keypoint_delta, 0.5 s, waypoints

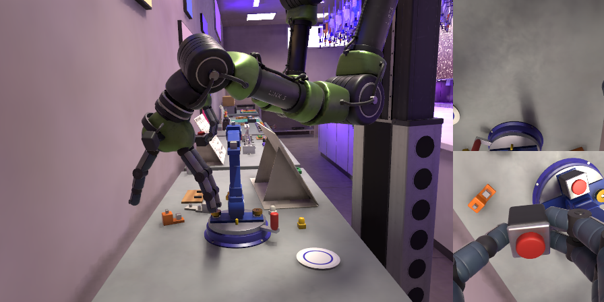R -82 140 1022, 8 100 0, 95 -7 -31, 26, tips 0 -21 144, 12 22 146, -12 21 146. L -100 182 554, 0 100 0, -96 0 27, 126, tips 0 75 145, 12 -74 147, -12 -74 147. Base. Camera 415, -1 18 98, 100 4 0

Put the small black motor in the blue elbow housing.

R603434495492496452468502479t500526489i500478491m500478491 L500500501500499499500499499 B500500500
